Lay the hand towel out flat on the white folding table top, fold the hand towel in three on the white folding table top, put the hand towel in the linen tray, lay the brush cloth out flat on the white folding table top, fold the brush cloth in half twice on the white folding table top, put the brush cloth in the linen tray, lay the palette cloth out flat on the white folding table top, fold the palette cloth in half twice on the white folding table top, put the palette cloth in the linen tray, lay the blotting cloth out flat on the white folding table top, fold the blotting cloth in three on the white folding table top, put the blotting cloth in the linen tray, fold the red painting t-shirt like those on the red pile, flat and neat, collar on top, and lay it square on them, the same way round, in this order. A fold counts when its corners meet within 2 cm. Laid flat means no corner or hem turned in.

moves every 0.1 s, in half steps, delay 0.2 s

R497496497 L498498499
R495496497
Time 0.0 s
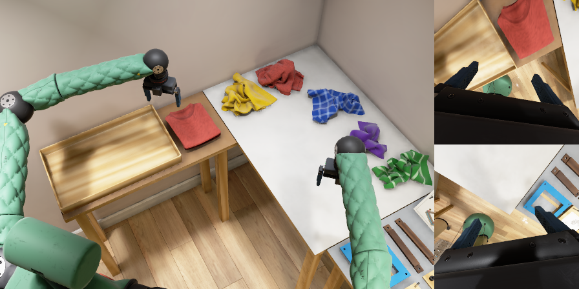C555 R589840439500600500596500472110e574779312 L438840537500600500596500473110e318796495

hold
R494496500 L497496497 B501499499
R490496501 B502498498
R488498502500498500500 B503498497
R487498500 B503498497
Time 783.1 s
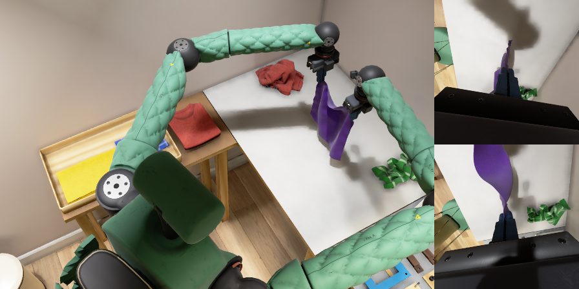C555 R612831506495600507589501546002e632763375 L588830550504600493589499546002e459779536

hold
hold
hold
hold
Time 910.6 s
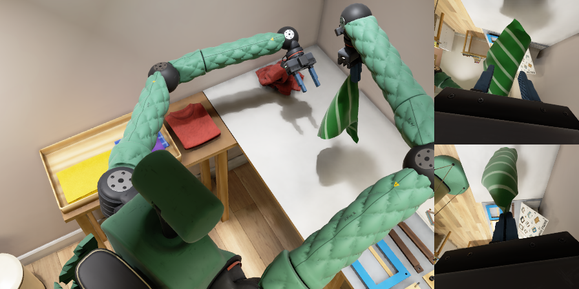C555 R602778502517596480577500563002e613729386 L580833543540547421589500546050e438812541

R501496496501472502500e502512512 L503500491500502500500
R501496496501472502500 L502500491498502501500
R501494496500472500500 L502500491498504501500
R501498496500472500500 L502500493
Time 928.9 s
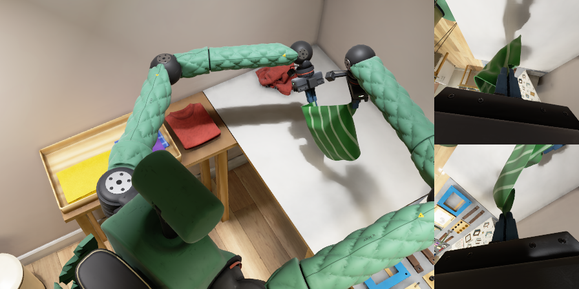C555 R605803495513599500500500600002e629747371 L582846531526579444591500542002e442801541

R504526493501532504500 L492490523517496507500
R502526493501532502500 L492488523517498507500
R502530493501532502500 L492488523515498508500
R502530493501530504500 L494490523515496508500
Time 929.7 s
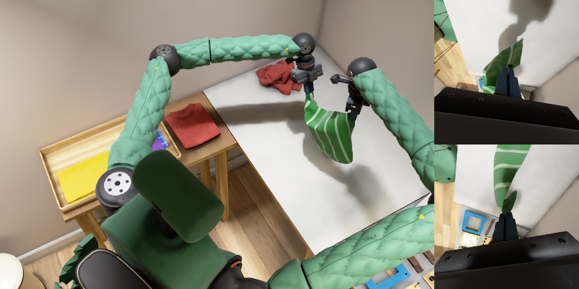C555 R607816494508600496545500589002e631752371 L579843542519591464589500546002e442791541

R503536491503530503500e505526509 L492492521517498507500
R502538491504530505500 L492490523517500509500
R502536491506530507500 L490492524517500509500
R503538491506530507500 L489492524517500509500
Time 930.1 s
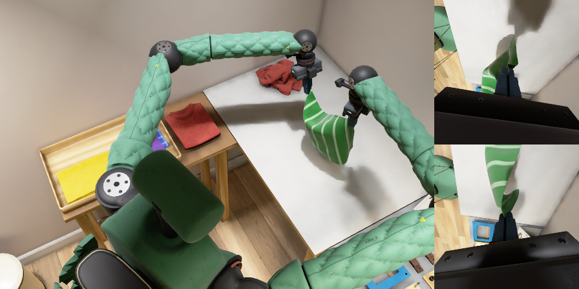C555 R608824493504600497564499577002e632755370 L577841547514596475588499547002e443786541

R503540491506532507500e507530502 L489488524517500507500
R502538491506530505500 L489490524517500507500e527484494
R502538491507530504500 L487492525517500509500
R502536493506528505500 L489490524517500507500
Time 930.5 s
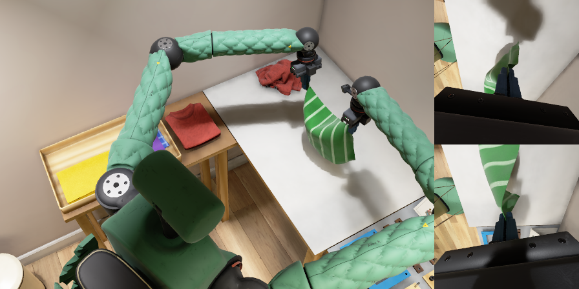C555 R608833491500600501580500560002e634760367 L575840553508599487588499547002e444781540

R502524493503518503500 L493494512510500505500
hold
hold
hold
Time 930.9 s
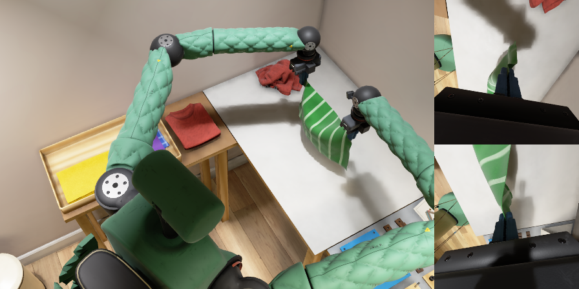C555 R609840490498600504589500547002e636763364 L573839557503600496589499546002e445777540

R498496499 L498496499
hold
hold
hold
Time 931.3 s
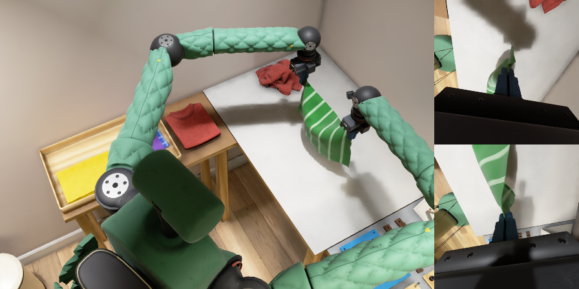C555 R609840490498600504588500547002e636763364 L573839557503600496589499546002e446777540

hold
hold
hold
hold
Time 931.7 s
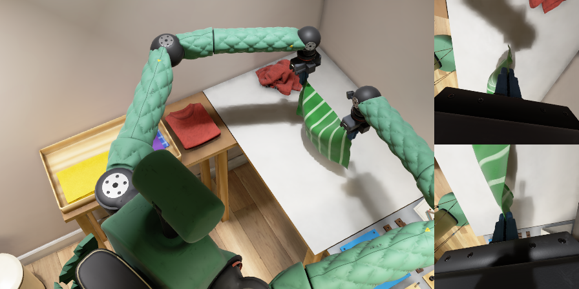C555 R609840490498600504588500547002e636763364 L573839557503600496589499546002e446777540

hold
hold
hold
R498496499500502500500
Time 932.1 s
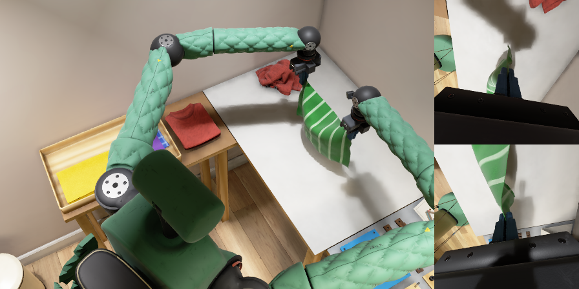C555 R609840490498600504588500547002e636763364 L573839557503600496589499546002e446777540

hold
hold
hold
R518508499498500499500 L514508504502500501500
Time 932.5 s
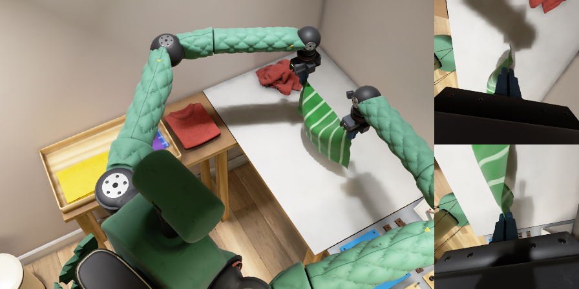C555 R609840490498600504589500546002e636763365 L573839557503600496589499546002e446777540

R537520499495500497500 L530520510507500502500
R541530498495500497500 L534528509507498504500
R529532493494500495500 L525530505507498502500
R511532488498500494500 L506532498
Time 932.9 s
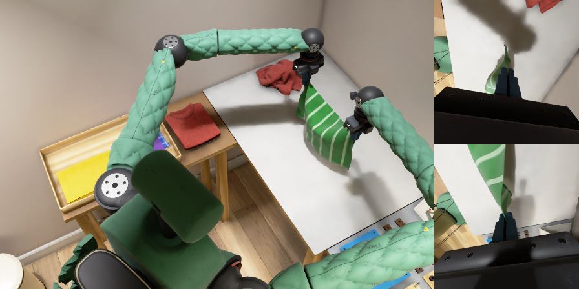C555 R614843491499600502589501546002e636765365 L577842559502600498589499546002e450778539

R493530485502500493500e499516511 L489530491505500494500
R477528480504500493500 L476528482506500492500
R465526479505500490500 L467524481505500490500
R458528479505500490500 L462524478505500488500e463518509
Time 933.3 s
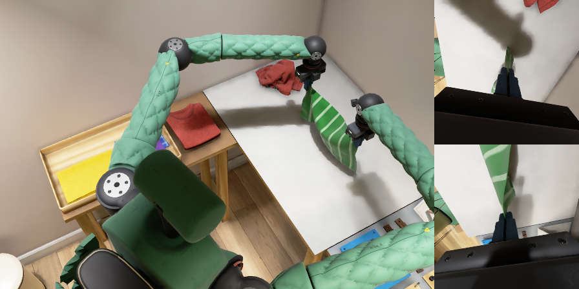C555 R616850489503600501589497546002e637767365 L579850558503600502588496547002e452781539

R458528479505500490500 L460524479505500488500
R460526477505500490500e498506513 L460524477505500488500
R460524479507500488500 L460522477505500488500
R460524479507500488500 L460522477505500490500
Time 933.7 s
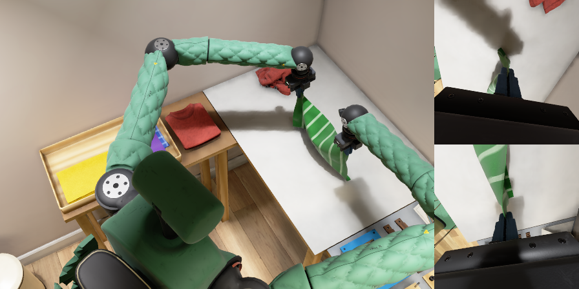C555 R607857484510599505588489546002e637768364 L571856554511599506588487546002e440782541

R460528477505500488500 L461526476505500490500
R461528476505500490500 L463528476505500488500
R462528478507500489500e496510520 L464530477505500488500
R464530477507500488500 L462530478507500488500
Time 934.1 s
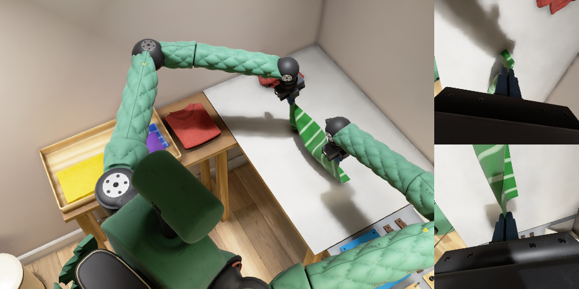C555 R599862480519598509587479545002e637767364 L563861549519598510586478546002e428785543

R464532477507500488500 L463530480507500488500
R465532479507500488500 L465532479507500488500
R467532481507500488500 L467532481507500488500
R467532481507500488500 L468532483507500488500
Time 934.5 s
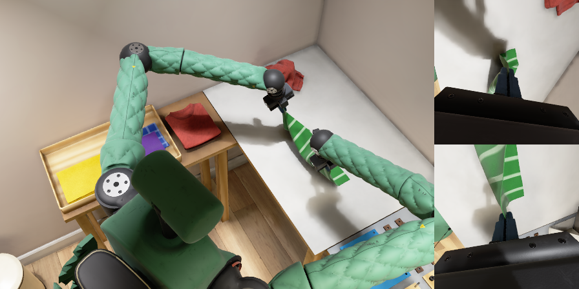C555 R591870476527595514584470544002e636768367 L555868545528595515584469545002e417789543

R468530483507500488500e490516536 L468534483507500488500
R467530481507500488500 L467534481507500488500
R465534479507500488500 L466534479507500488500
R467538481507500488500 L466536479507500488500
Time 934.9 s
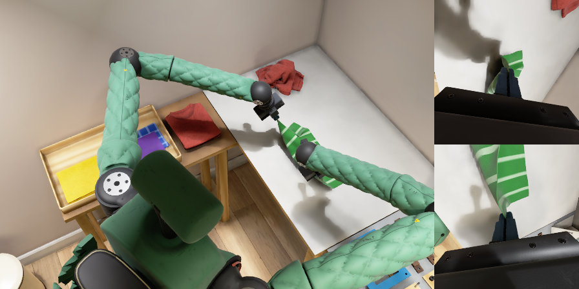C555 R584877472536592518581460542002e635770372 L548876542536591519581459543002e407794543

R470538484507500488500 L471534480507500488500e474526495
R470538484507500488500e485532542 L471536480507500488500
R468536483507500488500 L471534480507500488500
R470536482507500488500 L467536481507500488500
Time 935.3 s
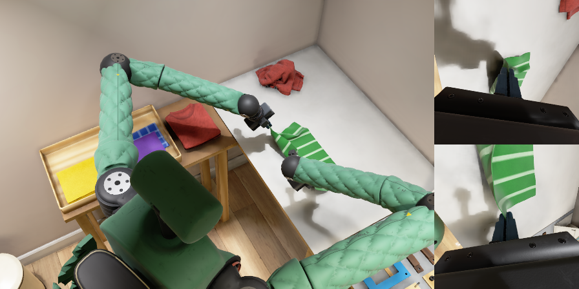C555 R577885469544587523577451540002e633776379 L541884538544586523576450541002e397799541

R470538482507500488500 L468538483507500488500
R471538480507500488500 L470536482507502488500
R471536480507500488500e480538544 L470538482507502488500
R471538480505500490500 L470538482505500490500
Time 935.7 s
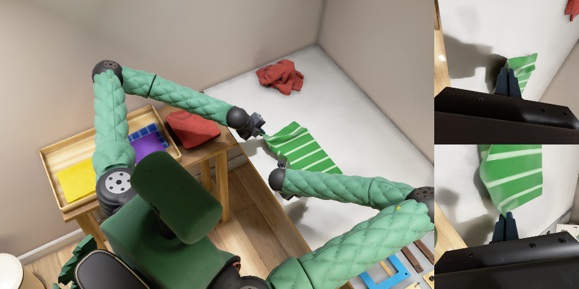C555 R571893466552581527572442538002e630782387 L534893535552581527571441538002e389806539

R471536481504500493500 L472538483504500493500
R481522487 L483522491503500495500
hold
hold
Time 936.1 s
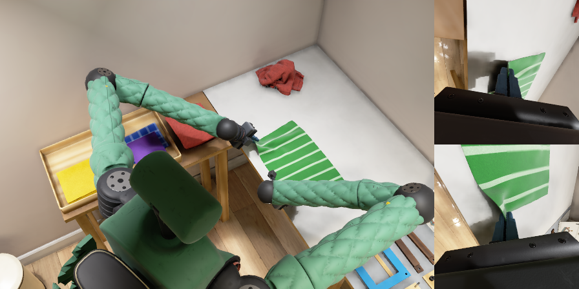C555 R565901462557577530568436536002e627790395 L528901532557576530568436536002e382812537

hold
R501498498
hold
R501498498 L501498498
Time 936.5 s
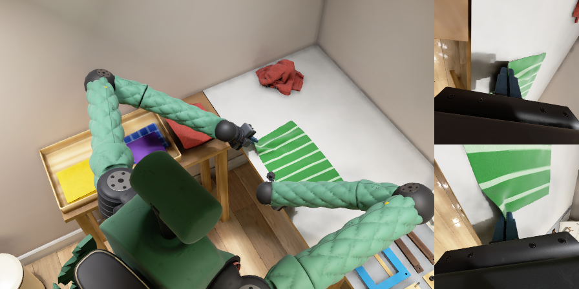C555 R565902462557577529568436536002e626791395 L528901532558576530567435535002e381813536

hold
R503498497
R501498498
hold
hold
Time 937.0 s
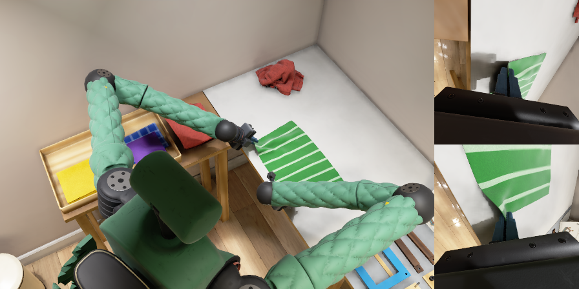C555 R565902462557577529568436536002e626791395 L528901532558576530567435535002e381813536

hold
R500500494 L496498501e509494503
R502500491 L491498505
R503502489 L489498505
R501502489 L487500506
R501500489 L487500506
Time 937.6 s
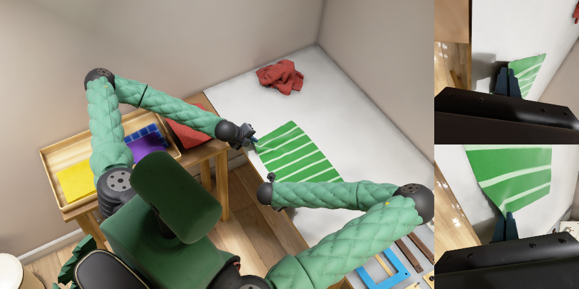C555 R565902461557577529568436536002e626792395 L527902532558576530567435535002e380812536

R501498489e499496502 L489498505
hold
R499498496
L499498498
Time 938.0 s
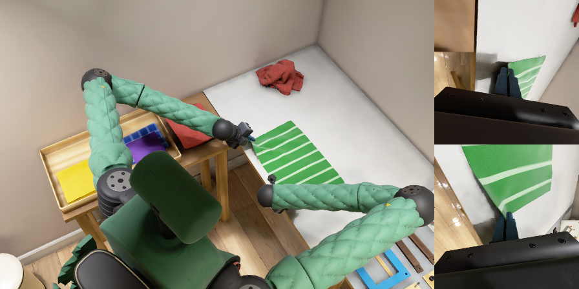C555 R565903459557577529568436536002e627792394 L525902534558576530567435535002e378812536

hold
hold
hold
R499496498500500500515 L501496498500500500514
R499496498500500500514 L501494498
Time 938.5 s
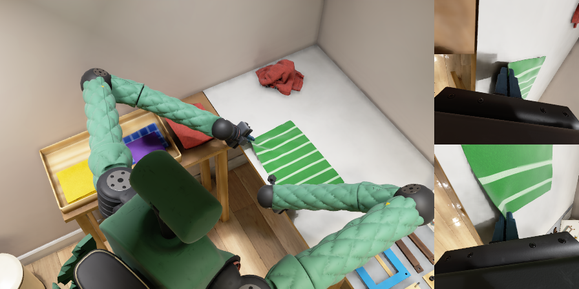C555 R565903459557577529568436536002e627791394 L524902534558576530567435535002e378812535

R501494498
R501494496 L499492496
hold
R499494496 L499494496
